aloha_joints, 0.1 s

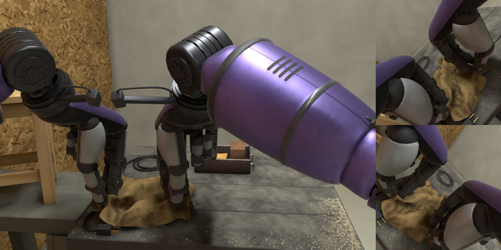R joints 19 23 -46 121 5 -82 35, 585 -100 56, -1 0 -100, 95 30 -1, 0, tips 30 70 215, 41 95 217, 10 87 219, -18 75 98, -39 74 89. L joints 18 17 -48 121 -2 -85 37, 572 54 61, 0 0 -100, -97 26 0, 0, tips 26 -64 217, 41 -86 219, 11 -86 218, -17 -75 98, -38 -74 89. Torso joints 358. Camera -192 -238 438, 95 14 -28, 14 -99 -3
[0.307, 0.292, -0.834, 2.107, -0.034, -1.485, 0.647, 0.00, 0.026, -0.064, 0.217, 0.041, -0.086, 0.219, 0.011, -0.086, 0.218, -0.017, -0.075, 0.098, -0.038, -0.074, 0.089, 0.331, 0.399, -0.804, 2.116, 0.086, -1.424, 0.616, 0.00, 0.030, 0.070, 0.215, 0.041, 0.095, 0.217, 0.010, 0.087, 0.219, -0.018, 0.075, 0.098, -0.039, 0.074, 0.089, 0.358]

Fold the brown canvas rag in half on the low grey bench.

[0.353, 0.262, -0.836, 2.129, -0.018, -1.559, 0.642, 0.00, 0.029, -0.091, 0.208, 0.038, -0.074, 0.214, 0.009, -0.075, 0.213, -0.018, -0.075, 0.098, -0.038, -0.074, 0.089, 0.356, 0.421, -0.765, 2.167, 0.139, -1.483, 0.606, 0.00, 0.029, 0.089, 0.208, 0.040, 0.090, 0.215, 0.010, 0.074, 0.212, -0.018, 0.075, 0.098, -0.038, 0.074, 0.089, 0.358]
